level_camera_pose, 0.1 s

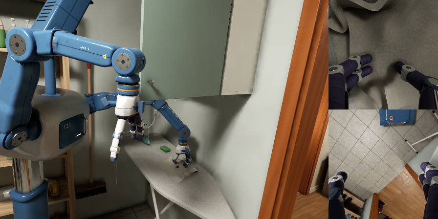R -89 270 593, 0 100 0, 29 0 96, 126, tips 0 -75 146, 12 74 147, -12 74 147. L 157 706 1281, 2 100 0, -92 2 -39, 37, tips 0 27 144, 12 -27 145, -12 -27 145. Camera 1601, 2 26 97, 100 -7 0
R478567398500600500529500596126t500500500i500500500m500500500 L539677570502600500408502461037t500500500i500500500m500500500

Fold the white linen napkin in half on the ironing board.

R478568399500600500529500596126 L539678570501600500408501461070t500517502i500483501m500482501
